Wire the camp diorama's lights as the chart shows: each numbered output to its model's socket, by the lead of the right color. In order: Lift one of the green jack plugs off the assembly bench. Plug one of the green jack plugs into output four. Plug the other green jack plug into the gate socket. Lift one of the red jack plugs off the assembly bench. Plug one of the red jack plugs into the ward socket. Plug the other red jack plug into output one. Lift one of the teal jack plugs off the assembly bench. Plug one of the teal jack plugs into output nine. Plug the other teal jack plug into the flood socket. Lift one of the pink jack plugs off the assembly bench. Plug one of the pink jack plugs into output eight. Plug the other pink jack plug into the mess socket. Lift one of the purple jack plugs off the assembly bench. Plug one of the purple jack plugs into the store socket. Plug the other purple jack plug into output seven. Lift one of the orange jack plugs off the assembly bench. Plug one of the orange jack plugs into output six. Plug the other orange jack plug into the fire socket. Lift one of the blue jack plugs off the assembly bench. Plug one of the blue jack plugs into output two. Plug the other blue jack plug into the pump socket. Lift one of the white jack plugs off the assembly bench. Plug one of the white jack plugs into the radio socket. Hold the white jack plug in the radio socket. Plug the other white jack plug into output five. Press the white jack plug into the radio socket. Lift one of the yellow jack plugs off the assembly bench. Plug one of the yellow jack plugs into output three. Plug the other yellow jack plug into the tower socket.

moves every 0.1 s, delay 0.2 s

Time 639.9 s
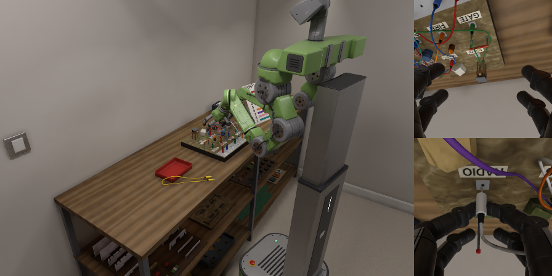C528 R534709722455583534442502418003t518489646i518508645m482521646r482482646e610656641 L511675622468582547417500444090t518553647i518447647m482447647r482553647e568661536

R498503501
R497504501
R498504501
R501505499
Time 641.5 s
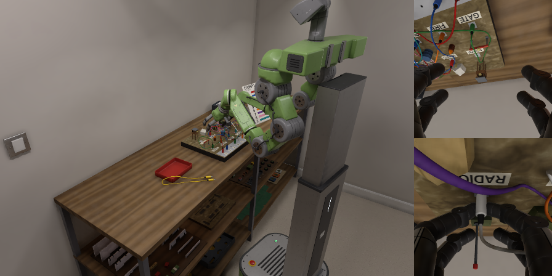C528 R533714722453581535443502418002t518489645i518508645m482521646r482482646e610657641 L512675622468582547417500444090t518553647i518447647m482447647r482553647e568661536

hold
R502504498t501489501i500513502m500499500r500498500
R503502498t501485502i500520503
R504499497t501483502i500524504
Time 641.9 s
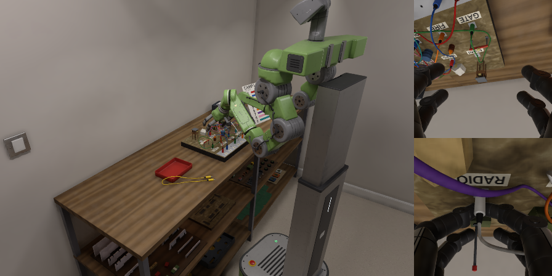C528 R532714722453581535443502418000t518492645i518504643m482521646r482482646e610657641 L511675622468582547417500444090t518553647i518447647m482447647r482553647e568661536

R502494498t500492501i500513502
R501495498t500501500i500501500
R501497499t500504500i500496500
R501496500i500495500
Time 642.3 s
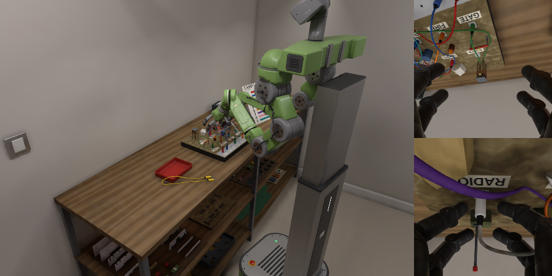C528 R533714722453581534443502418033t519476647i518525647m482520646r482480646e610657640 L512675622468582547417500444090t518553647i518447647m482447647r482553647e569661536

R502495499
R502493498
R503491498
R504491498
